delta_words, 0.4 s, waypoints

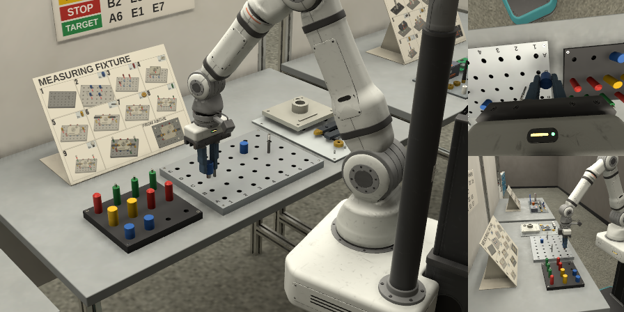R -67 838 1478, 0 100 -1, -76 -1 -66, 23. Camera 949, 0 48 88, 100 0 0

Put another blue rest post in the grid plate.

R right 108 down 22 away 111 tipaway 0 close 23
